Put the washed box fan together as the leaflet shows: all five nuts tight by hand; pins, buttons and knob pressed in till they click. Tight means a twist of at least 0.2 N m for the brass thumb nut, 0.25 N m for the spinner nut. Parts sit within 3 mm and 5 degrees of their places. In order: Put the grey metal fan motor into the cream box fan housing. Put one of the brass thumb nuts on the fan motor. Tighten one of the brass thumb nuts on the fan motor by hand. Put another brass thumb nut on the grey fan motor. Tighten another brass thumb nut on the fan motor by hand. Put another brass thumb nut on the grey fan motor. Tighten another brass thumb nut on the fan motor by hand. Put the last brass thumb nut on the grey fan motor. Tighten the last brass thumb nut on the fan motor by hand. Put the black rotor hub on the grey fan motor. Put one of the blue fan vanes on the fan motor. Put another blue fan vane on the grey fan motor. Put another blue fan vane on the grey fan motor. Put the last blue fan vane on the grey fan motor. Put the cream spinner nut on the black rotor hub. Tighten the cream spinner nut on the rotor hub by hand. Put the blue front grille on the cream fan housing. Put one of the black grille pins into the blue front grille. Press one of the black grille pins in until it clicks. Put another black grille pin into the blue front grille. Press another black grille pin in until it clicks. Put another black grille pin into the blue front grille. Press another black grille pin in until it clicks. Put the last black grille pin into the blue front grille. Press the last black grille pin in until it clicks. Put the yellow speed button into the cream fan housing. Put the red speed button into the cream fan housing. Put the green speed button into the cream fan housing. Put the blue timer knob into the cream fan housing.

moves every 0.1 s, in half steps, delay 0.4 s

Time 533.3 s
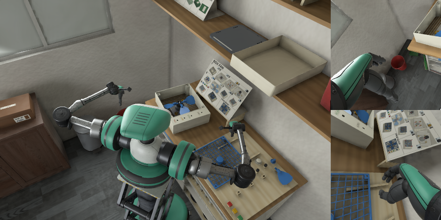C548 R618829485513599498517500598029t515525624i524569625m506569625r490540566l478539559e594771380 L419795541499600500498500400096t515512623i521394624m504394625r487393622l472396602e354749461

R600498429495538491500t499500500i500499500m500500501
R598498430495538491500i500500501m500499500
R598498430493538491500t500501500m500498499
R600498431491538491500
R599500434491538491500t500499500i500499499m500499500
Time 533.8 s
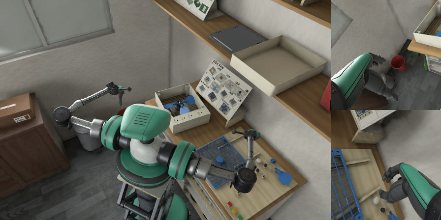C548 R645828466520597488551500586028t515525624i524568625m506569626r490540566l479539559e592767373 L419795541499600500498500400096t515512623i521394624m504394625r487393622l472396602e354749461

R597510436493536493500t500501500
R591524441493534493500
R575548451493530495500t500504500i500498500m500499500r500500499e509528541
R556570463493522495500t500501500i500500501
R534582480496512497500
